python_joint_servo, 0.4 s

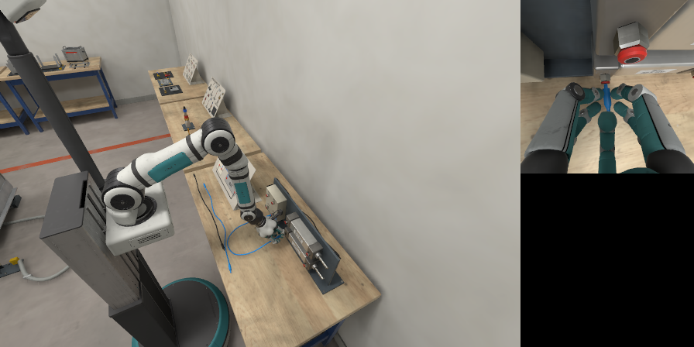R joints 9 59 113 14 -26 123, 604 -109 78, 52 -19 -83, -74 -59 -33, 25, tips 0 -22 146, 21 -7 147, 11 15 146, 12 -17 93, -18 -6 146. Torso joints 920. Base. Camera 223 -696 1090, 33 68 -65, 90 -43 1
arm.servo_j([0.150, 1.035, 1.974, 0.249, -0.459, 2.149])
arm.gripper.move(0.025)
arm.move_thumb(0.000, -0.022, 0.146)
arm.move_index(0.021, -0.007, 0.147)
arm.move_middle(0.011, 0.015, 0.146)
arm.move_ring(0.012, -0.017, 0.093)
arm.move_little(-0.018, -0.006, 0.146)
torso.move(0.920)
base.move(0.000, 0.000, 0.000)

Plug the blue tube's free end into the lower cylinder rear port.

arm.servo_j([0.152, 1.035, 1.983, 0.242, -0.469, 2.154])
arm.gripper.move(0.024)
arm.move_middle(0.009, 0.012, 0.146)
arm.move_little(-0.014, -0.005, 0.146)
